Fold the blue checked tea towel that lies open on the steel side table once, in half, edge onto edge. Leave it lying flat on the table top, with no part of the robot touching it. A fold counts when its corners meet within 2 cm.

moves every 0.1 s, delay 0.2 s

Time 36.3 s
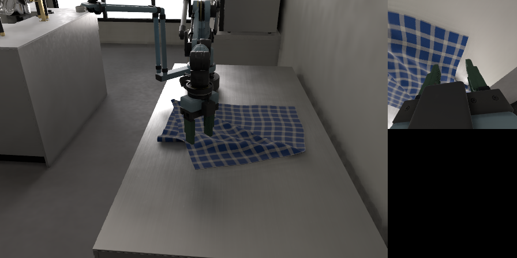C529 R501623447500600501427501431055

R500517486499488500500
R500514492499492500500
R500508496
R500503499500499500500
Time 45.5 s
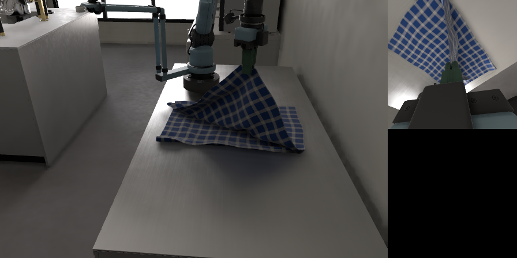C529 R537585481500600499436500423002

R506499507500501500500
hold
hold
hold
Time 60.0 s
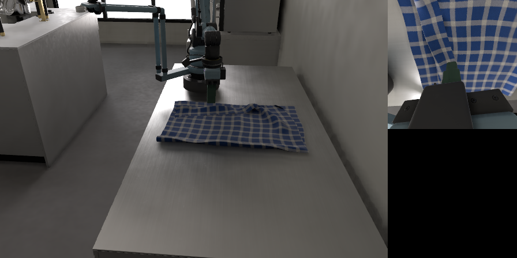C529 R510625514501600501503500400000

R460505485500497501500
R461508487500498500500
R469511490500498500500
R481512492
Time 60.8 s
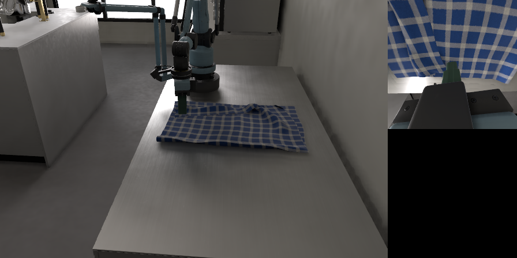C529 R486631505501600500509500400000

hold
hold
R501496500500499500514
R500492502500498500530
R498491508500497500500
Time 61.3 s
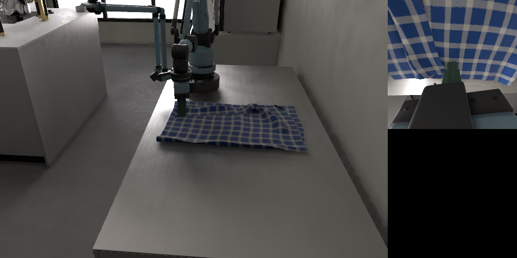C529 R486633505500600500509500400000

R496493515500496500540
R496496520500495500540
R495498523500495500540
R495500524500495500540
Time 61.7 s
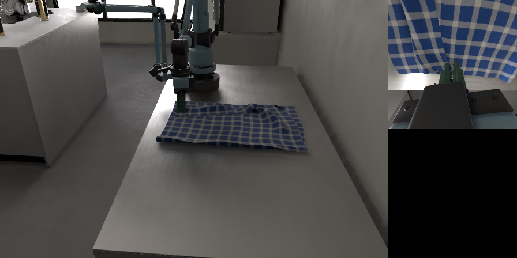C529 R485630509500600500514500401015

R494501522500495500540
R495502515500496500540
R497503507500497500529
R498504503
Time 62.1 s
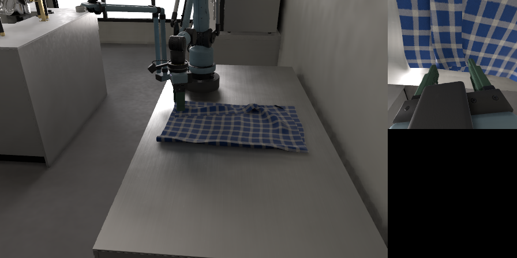C529 R483630518500600500521500402072

hold
R499502501
hold
hold
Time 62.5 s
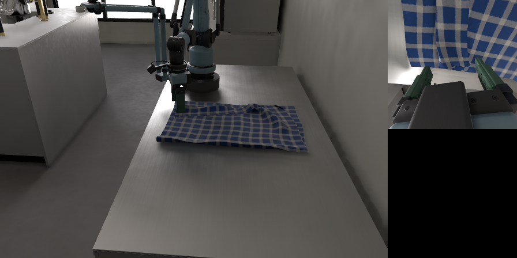C529 R482631520501600500523500403094

hold
R500504500
R500509500
R500511500
R500510500
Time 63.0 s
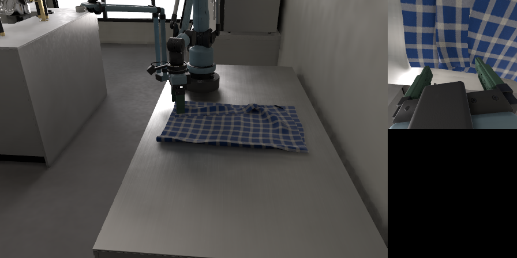C529 R482632520500600500523500403094

R500508500
R500506500
hold
R500502500
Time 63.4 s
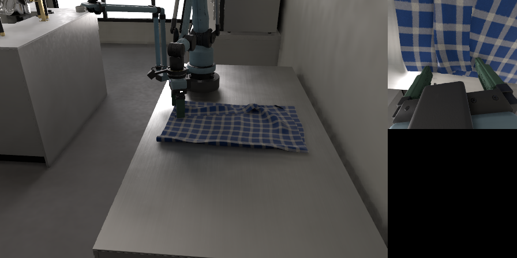C529 R482636520500600500523500403094

hold
hold
hold
R500499502
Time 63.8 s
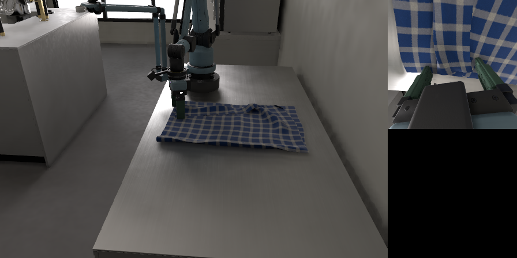C529 R482637520500600500523500403094

R500498505
R499499507
R499500508
R499499509500501500500
R500498509500502500500
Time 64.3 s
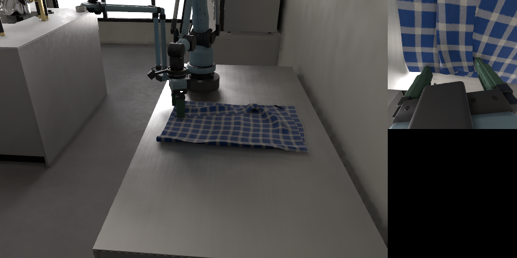C529 R482636521500600500523500403094

R500496509500503500500
R501495508
R501496506
hold
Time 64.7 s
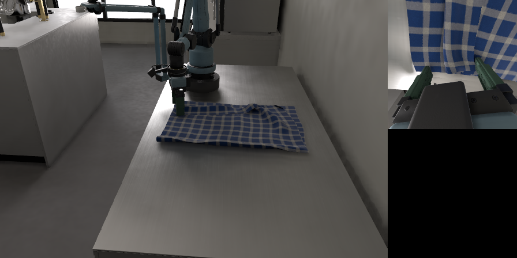C529 R482635525501600500520500402094

hold
hold
R501500494
R502500489
R502501488
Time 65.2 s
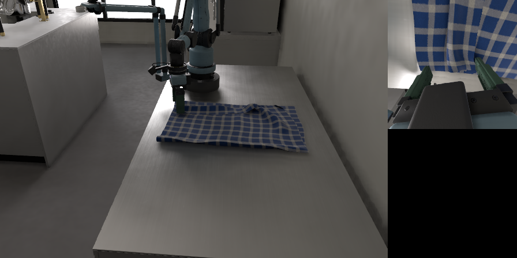C529 R482634526500600500520500402094

R501502490
R500503494
R500504497500501500500
R500504499
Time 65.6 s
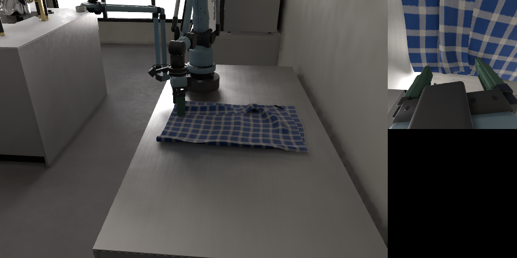C529 R483635522500600500520500402094

R500503501
R501502504
R502501507500502500500
R502500510
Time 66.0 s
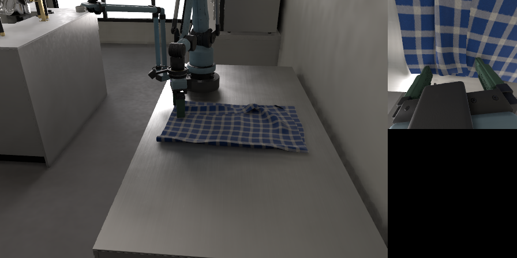C529 R483636521500600500519500402094

R502500511500503500492
R502500510500504500500
R503500509500504500486
R502499509500503500500
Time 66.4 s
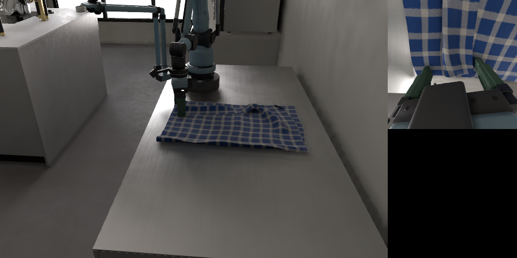C529 R483637525500600500516500401094

R502499508500503500482
R502500506501503500500
R502501505501502500500
R501500503500501500500
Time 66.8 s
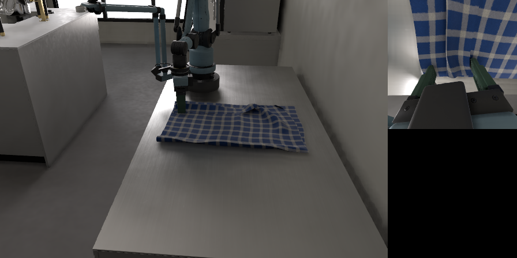C529 R484636529500600500511500401076

hold
hold
hold
R500500501500501500503
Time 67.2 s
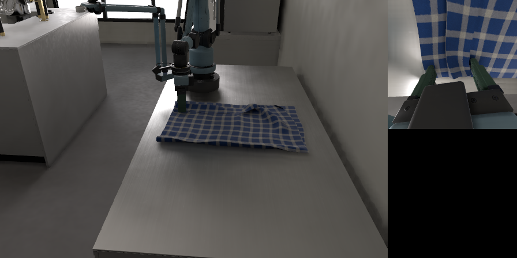C529 R485636530500600500509500400076

R500500502500501500496
R501501502500501500500
R501501503500501500493
R501501504500502500500
R501500505500502500496
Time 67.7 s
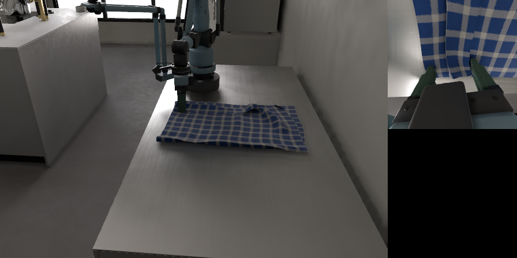C529 R485636531500600500508500400076

R501500505500502500500
R501500505500503500500
R501500504
R501500503501502500497
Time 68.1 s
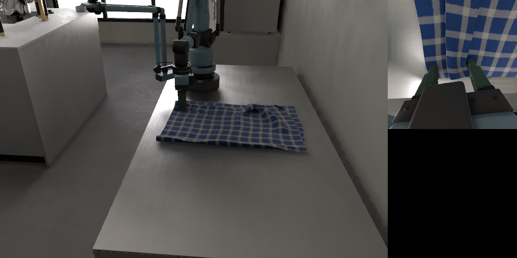C529 R485637532500600500505500400065

R501500503501501500507
R500500502500501500500
hold
hold
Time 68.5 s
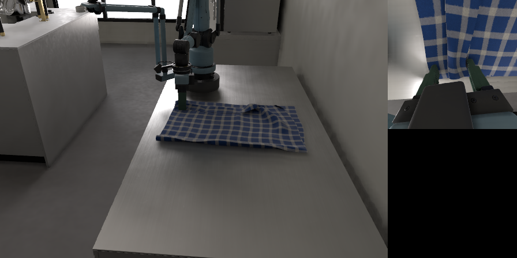C529 R486637534500600500502500400062

hold
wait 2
R500499501500500500503
R500499502500500500497
R500499502
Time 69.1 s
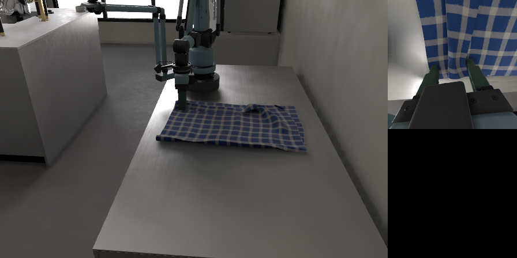C529 R486637534500600500502500400065

R500500502500500500493
R500500502
R500500503500500500490
R500500504500501500500
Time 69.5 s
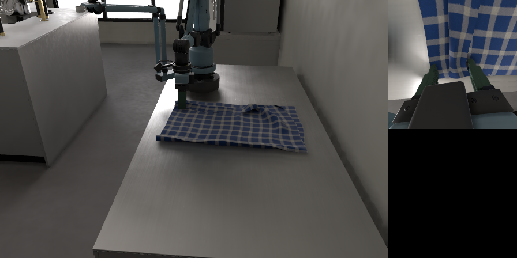C529 R486636535500600500502500400061

R501500505
R501500505
R501500504
R500500503
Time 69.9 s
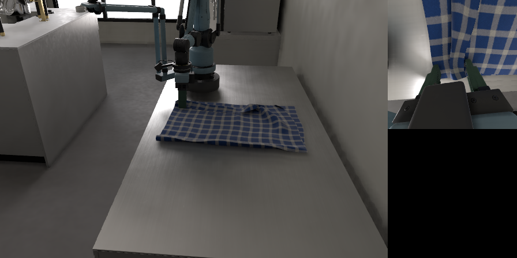C529 R486636537500600500501500400055

R500499503500501500497
R501500503500501500507
R501500502
hold
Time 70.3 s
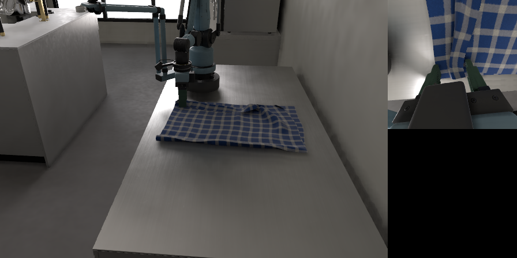C529 R486636538500600500500500400055

hold
hold
hold
hold
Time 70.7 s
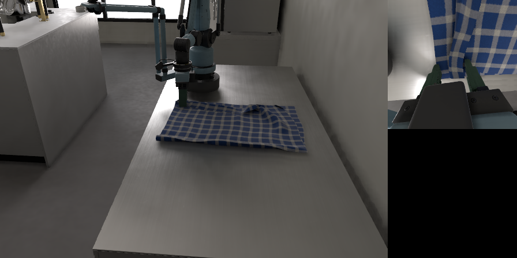C529 R486636538500600500500500400052

R500500501501500500500
R500499501501500501503
R500498501502500501500
R500497501502501501497
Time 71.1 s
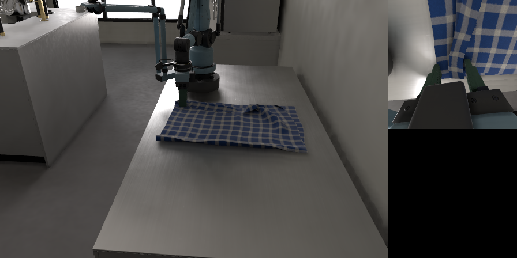C529 R486636539500600501500501400052

R500497502503501501500
R500496503504501501492
R500496502504501501500
R500497502503500501500
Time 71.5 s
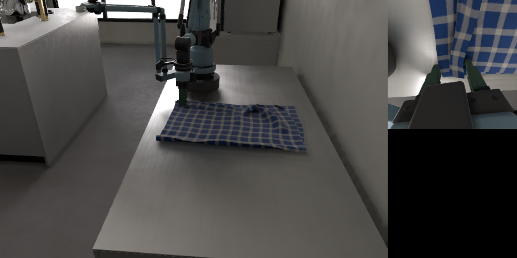C529 R486635539498600504499504400055

R500498501503500500500
R500498501502500500500
hold
R500500501
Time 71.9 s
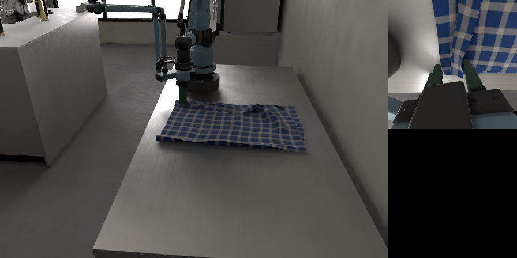C529 R486634540498600509498509400047

R500500500500500500503
R500500500
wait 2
R500500500500500500503
R500500500500500500496
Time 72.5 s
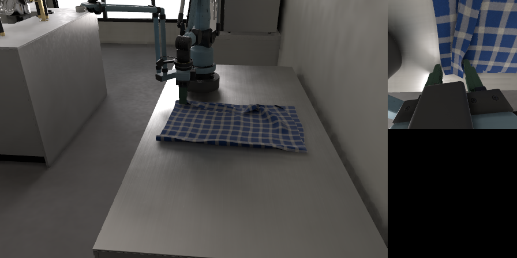C529 R486633540498600509498509400047

hold
hold
R500500501501500500506
R501499501501500500496
R501498501501500500500
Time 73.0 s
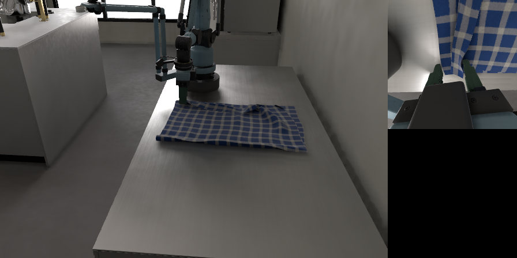C529 R486633540498600509498509400046

R500498501502500500500
R500498502502500501506
R501498503502500501490
R501499503502500501496
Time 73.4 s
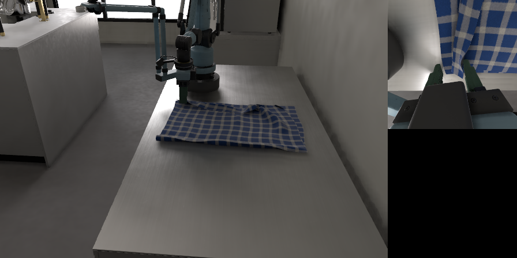C529 R486633541498599511498511401043

R500499501502500500500
R500499501502500500500
R500499501501500500506
R500500501
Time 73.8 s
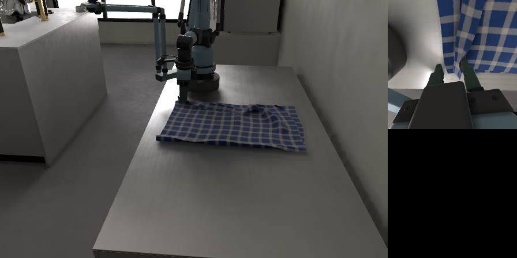C529 R487632541497599514498514401042

hold
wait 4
R500500500500501500492
R500501500500501500484
R500501499500501500500
